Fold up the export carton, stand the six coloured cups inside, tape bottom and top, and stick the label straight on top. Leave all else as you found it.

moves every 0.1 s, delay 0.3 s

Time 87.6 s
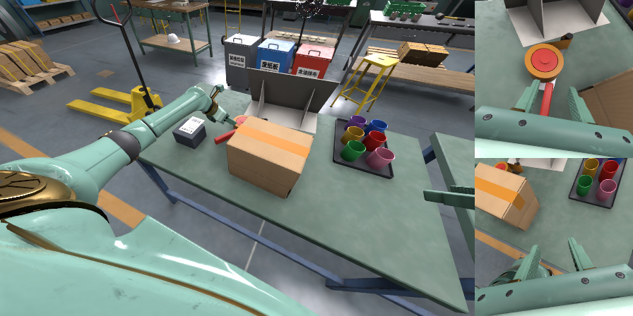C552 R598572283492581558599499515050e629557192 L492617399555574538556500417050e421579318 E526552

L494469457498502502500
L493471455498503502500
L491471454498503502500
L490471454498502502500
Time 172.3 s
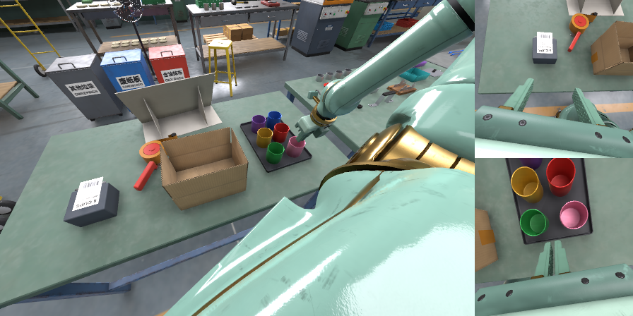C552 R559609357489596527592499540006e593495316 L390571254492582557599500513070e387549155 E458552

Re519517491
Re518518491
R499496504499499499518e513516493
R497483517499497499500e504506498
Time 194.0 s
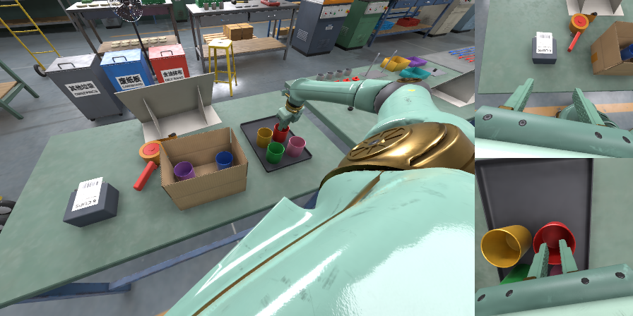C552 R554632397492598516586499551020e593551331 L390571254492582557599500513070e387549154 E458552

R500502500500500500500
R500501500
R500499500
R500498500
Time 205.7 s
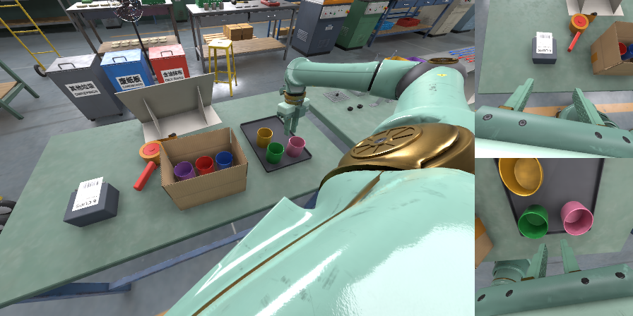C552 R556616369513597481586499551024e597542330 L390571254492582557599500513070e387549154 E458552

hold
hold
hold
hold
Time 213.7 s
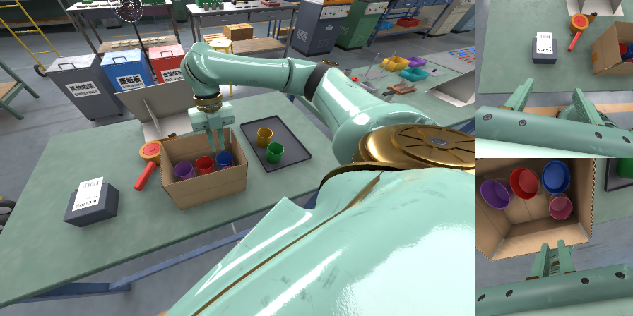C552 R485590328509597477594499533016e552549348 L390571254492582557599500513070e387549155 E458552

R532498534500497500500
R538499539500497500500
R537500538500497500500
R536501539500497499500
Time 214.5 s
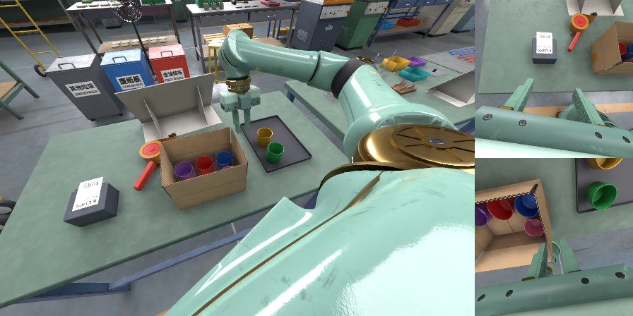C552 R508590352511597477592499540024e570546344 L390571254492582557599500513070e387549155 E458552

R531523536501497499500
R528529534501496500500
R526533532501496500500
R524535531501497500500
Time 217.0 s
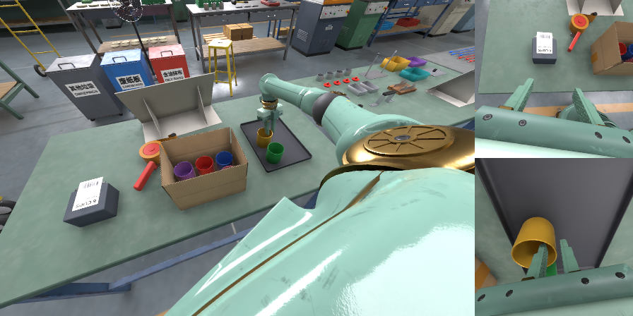C552 R539634392514597479585498552019e563565342 L390571254492582557599500513070e387549154 E458552

R500487501
R501465502
R501449501
R501447498
R501460497
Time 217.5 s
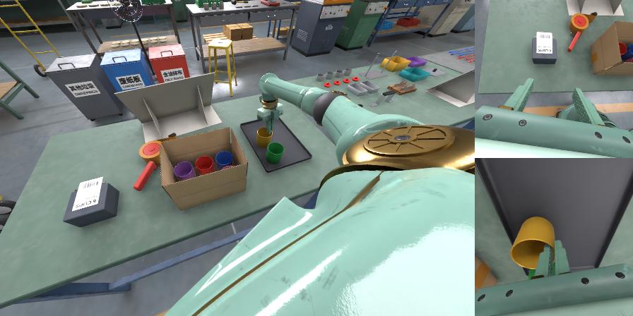C552 R539632392515597479585498552006e563564342 L390571254492582557599500513070e387549154 E458552

R500480498
hold
hold
hold
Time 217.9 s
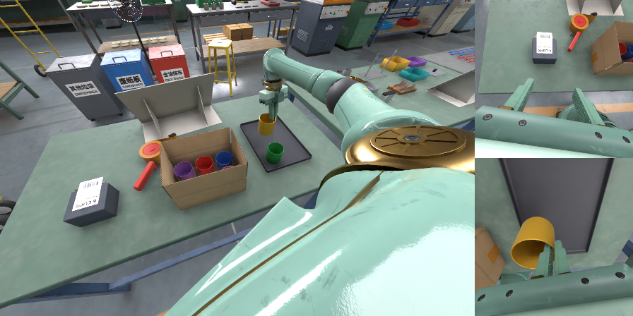C552 R540611392514597480585498552006e569555343 L390571254492582557599500513070e387549155 E458552

R486485488500501501500
R472472476500502501500
R469468470500503500500
R468469469499503500500
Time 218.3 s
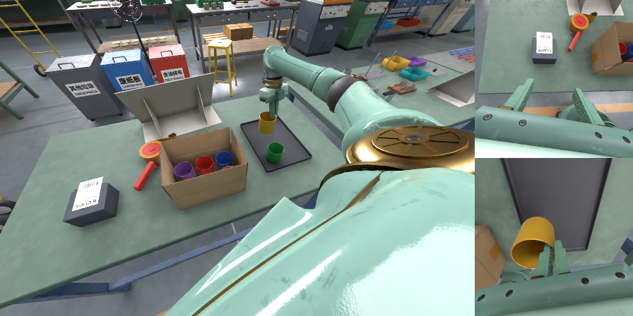C552 R538610391514597479586499552006e570554343 L390571254492582557599500513070e387549154 E458552

R467470469499503500500
R465470468499503500500
R464470467499503500500
R464472466499503500500
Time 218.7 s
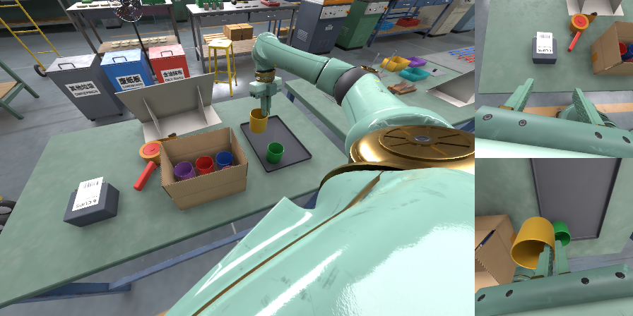C552 R526598381513597480587498549006e572549343 L390571254492582557599500513070e387549155 E458552

R464477464499503500500
R463480463499503501500
R462485463499503501500
R461489464499503500500
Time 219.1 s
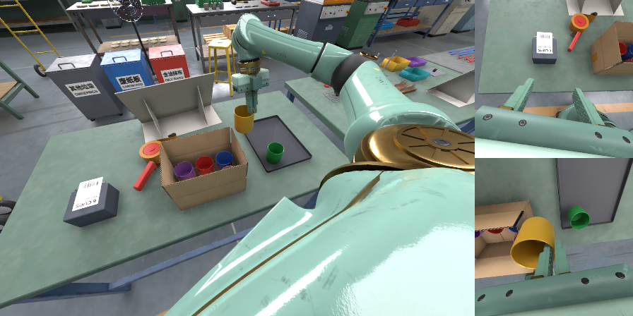C552 R511585366513597479589498545006e567543346 L390571254492582557599500513070e387549155 E458552

R460493464500503500500
R461495464
R461496463499502501500
R460496462499503501500
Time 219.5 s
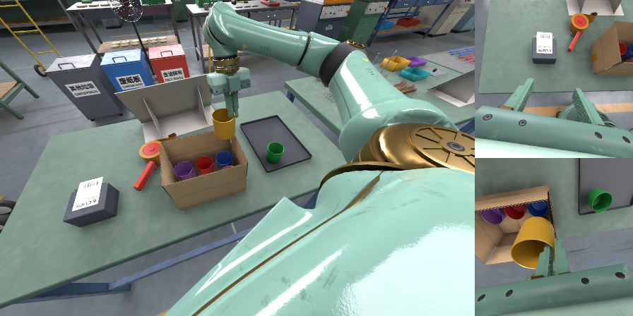C552 R494579350512597478591498541006e557539348 L390571254492582557599500513070e387549155 E458552

R459497461500503501500e461500499
R459499461500503501500e458503496
R466512467
R475527475500502501500
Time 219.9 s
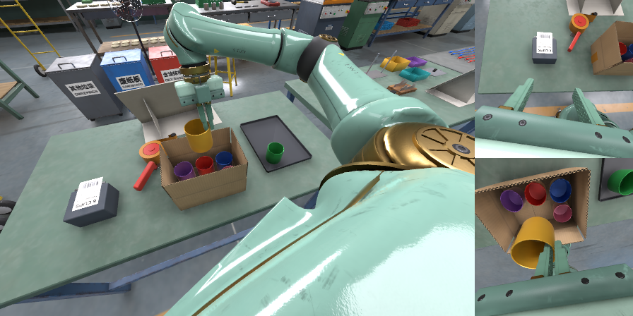C552 R477577334511597477593498537006e543537349 L390571254492582557599500513070e387549155 E458552

R487542486
R497550496
R500554499e503540495
R500553500e503540493
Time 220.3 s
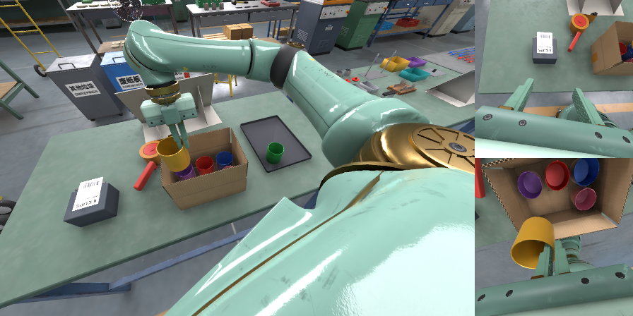C552 R461585319510597477594498534006e527544347 L390571254492582557599500513070e387549155 E458552

R500554500e503537491
R501554500e503535489
R502548500
R502541501
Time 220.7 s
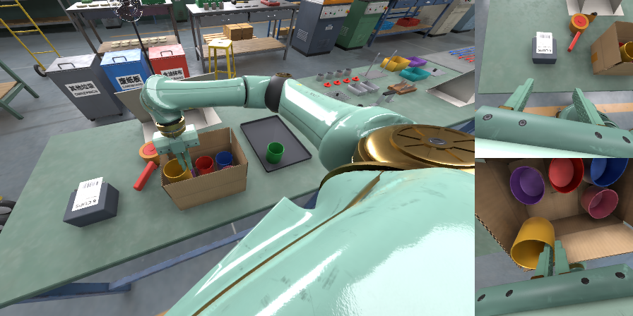C552 R460606318510597477594498534006e527557344 L390571254492582557599500513070e387549154 E458552

R501532502
R501524502
R500512501
R500504500500500500514
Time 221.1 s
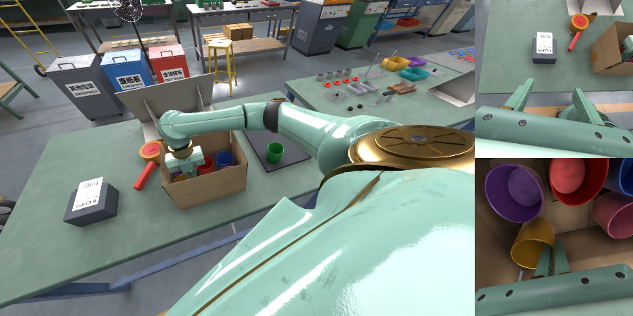C552 R461629319510597477594498534006e528572339 L390571254492582557599500513070e387549154 E458552

R501503500500500500510
hold
hold
R501497500
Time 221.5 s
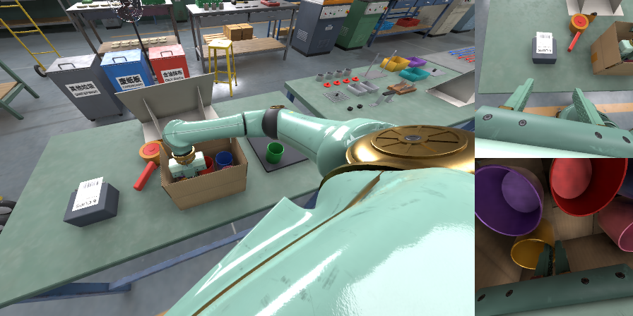C552 R460634319510597477594499534019e527573338 L389571254492582557599500513070e387549155 E458552

R500485500
R500470500
R500457498
R499449498
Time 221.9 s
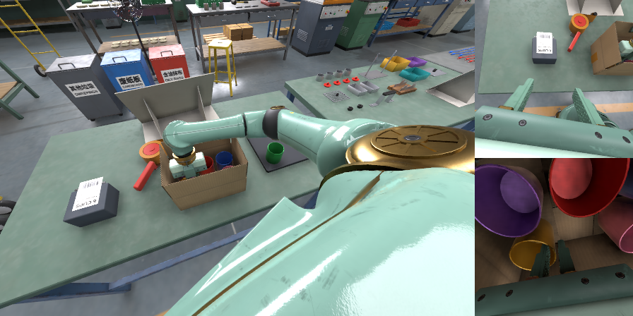C552 R461633319510597477594499534016e528572339 L390571254492582557599500513070e387549155 E458552

R499446499
R502448500499500499504e498468509
R512455506499499499500e508474508
R525464514
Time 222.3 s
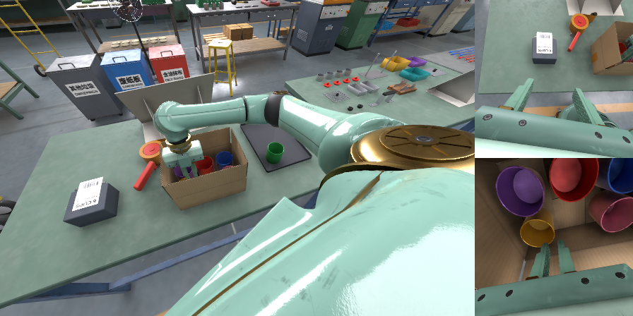C552 R460616319509597477594499534016e528563343 L390571254492582557599500513070e387549155 E458552

R538479521500498500500
R547494525500497499500
R550499526499497499500
R550500527500497499500e548499498
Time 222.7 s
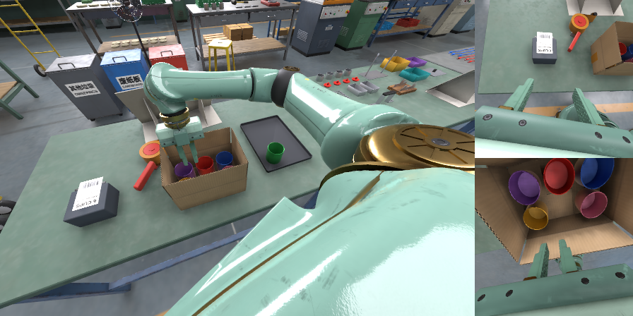C552 R466596322509597477594499534020e533550347 L390571254492582557599500513070e387549155 E458552

R550499527500496499500
R550499526500496499500
R551499526500497499500
R552500525500497499500
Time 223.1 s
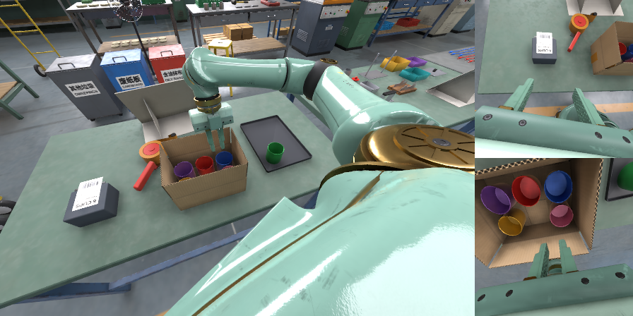C552 R487594333510597478592499538020e554548348 L390571254492582557599500513070e387549154 E458552

R550503526500497499500
R548507527500497499500
R545516525500497499500
R543526523500497500500
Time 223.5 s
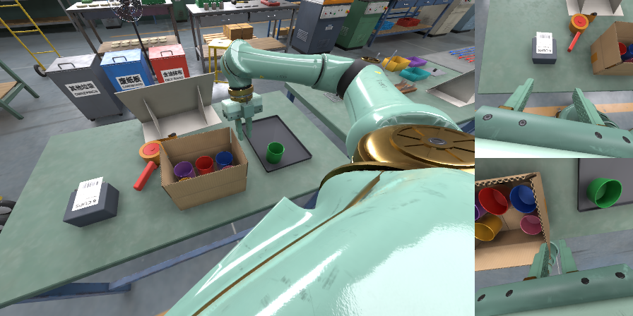C552 R511594346512597478590499544020e578545342 L390571254492582557599500513070e387549154 E458552

R538534519500496500500
R533540516
R529543515501497499500
R525540513501497500500
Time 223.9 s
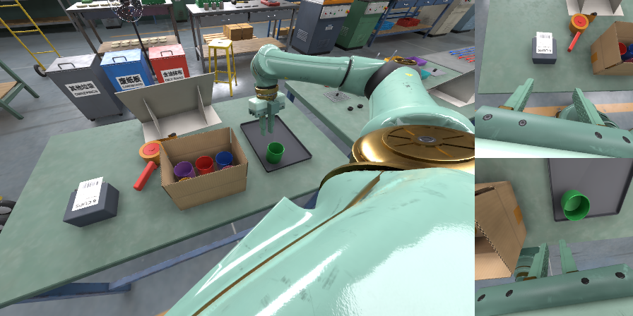C552 R530603357513597478588499548020e588544336 L390571254492582557599500513070e387549154 E458552

R514524507501498500500
R505508502
hold
hold
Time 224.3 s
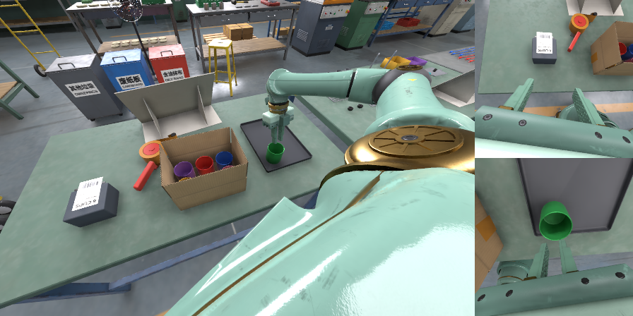C552 R542620363514597479586499552020e590547334 L390571254492582557599500513070e387549154 E458552

R497515500
R495529501
R497529501
R499523500
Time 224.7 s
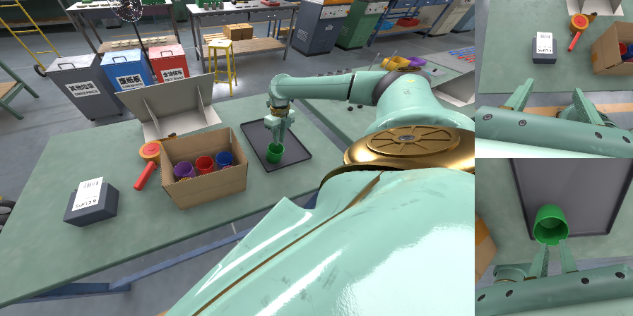C552 R543621363514597479585498552020e590547334 L390571254492582557599500513070e387549155 E458552

R500513500
R500505499500500501534
R500502500
hold
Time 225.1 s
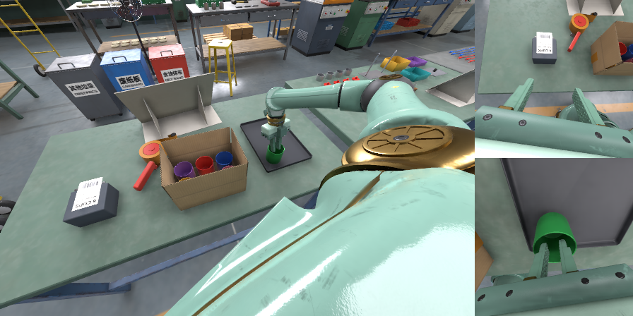C552 R541633364515597479585498552020e586552336 L390571254492582557599500513070e387549154 E458552

hold
R501499500
R501498500
R500493500
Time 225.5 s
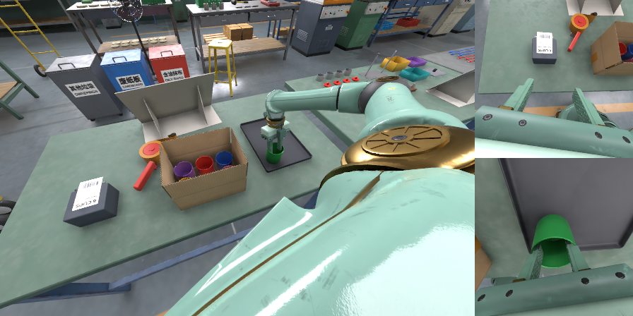C552 R541635364514597479585499552042e586552336 L390571254492582557599500513070e387549155 E458552

R500474500
R501455499
R501447499
R500449499
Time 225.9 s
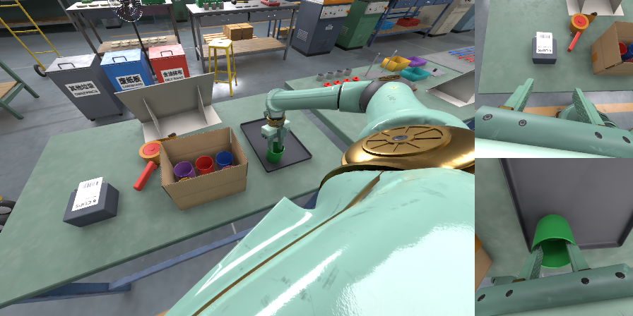C552 R541630364514597479585499552042e588550335 L390571254492582557599500513070e387549154 E458552

R499469499
R500489500
hold
hold
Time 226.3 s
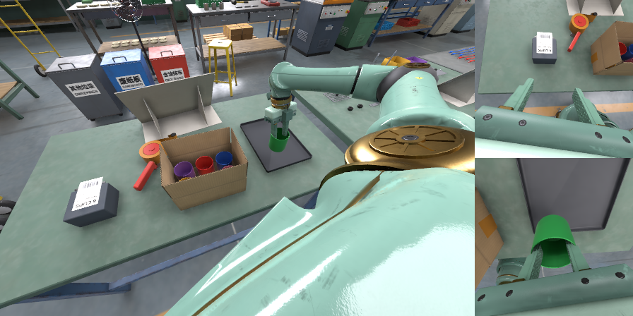C552 R541610364513597480585499552042e591544334 L390571254492582557599500513070e387549155 E458552

R500499499
hold
hold
hold
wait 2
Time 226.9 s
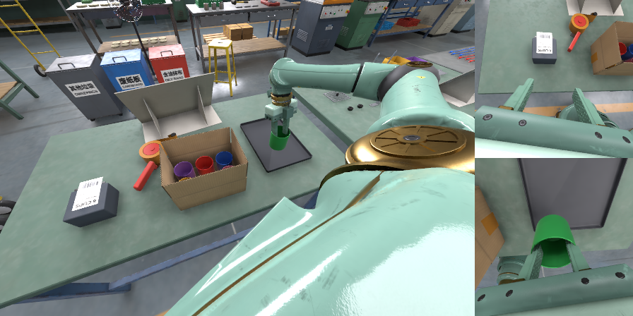C552 R541610363514597479585499552042e591544334 L390571254492582557599500513070e387549154 E458552

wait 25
R485483491500502500500
R469467482500503500500
R464462479500503499500
R464462479500503499500
R464465479500504500500
R463467477500504501500
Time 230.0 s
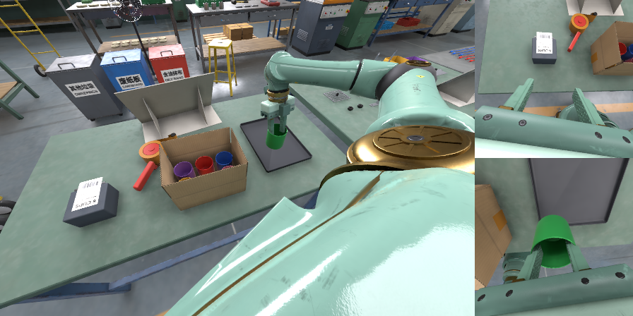C552 R535603360513597479587499550042e589544335 L390571254492582557599500513070e387549154 E458552

R460470475500503500500
R459474475499503500500
R458480475499504500500
R456485474500504500500
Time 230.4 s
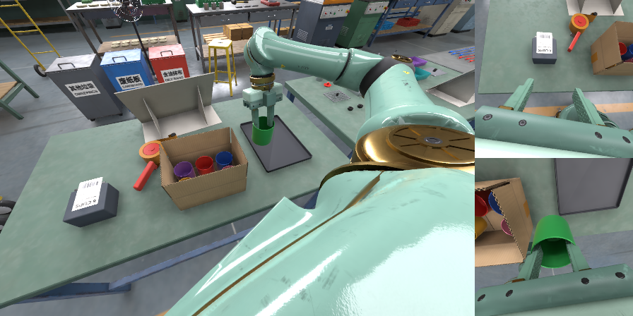C552 R517586349512597479589499545042e577542342 L390571254492582557599500513070e387549154 E458552

R454490473500504501500
R452493471499504501500
R453495472499503500500
R455499474500503501500
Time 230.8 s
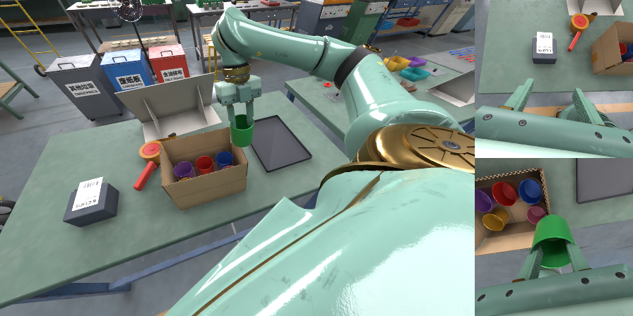C552 R498578337512597478592498540042e560539347 L390571254492582557599500513070e387549154 E458552

R464514480500503501500e466513500
R475531486500502501500e476526498
R487544493e490534496
R496551499e500537495
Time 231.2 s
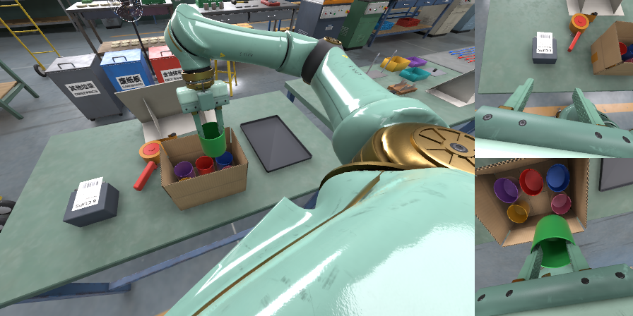C552 R480577327511597477593498535042e545538349 L390571254492582556599500513070e387549155 E458552

R500552501e505535494
R501554500e505536492
R501555500e504536489
R501555501e503535488
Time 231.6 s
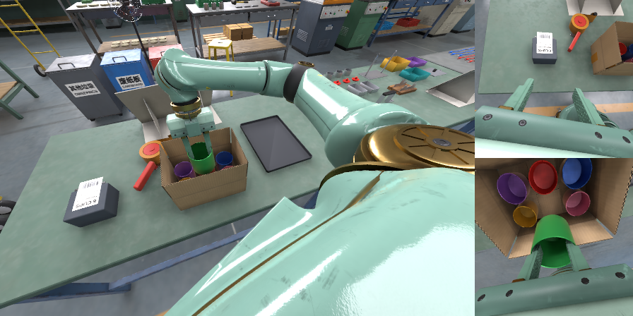C552 R472595323510597477594498534042e538551347 L390571254492582557599500513070e387549154 E458552

R501549501e503530488
R501543501e502525489
R501533501e502519491
R502524501
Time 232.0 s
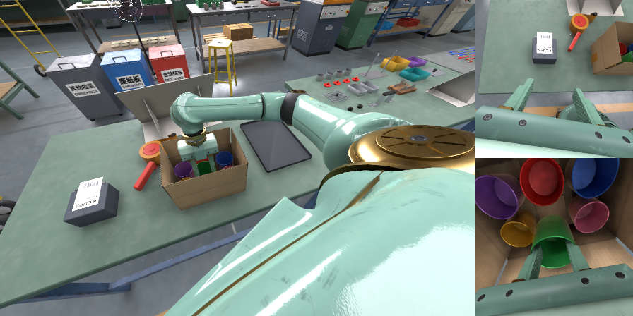C552 R472619323510597477594498534042e539567343 L390571254492582557599500513070e387549155 E458552

R502515501
R502506501500500500490
R502502501500500500490
R501500501500500500490
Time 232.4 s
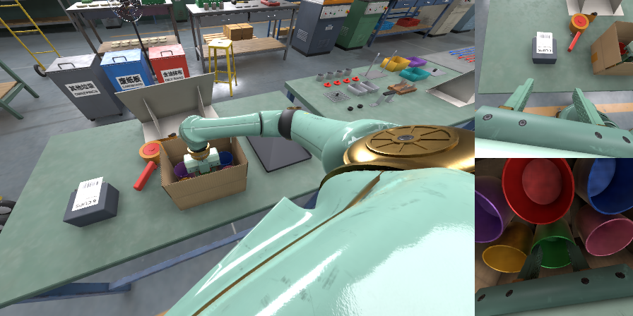C552 R472634323510597477594499534042e540575339 L390571254492582557599500513070e387549154 E458552

R501497500
R501494499
R501482499
R501468500
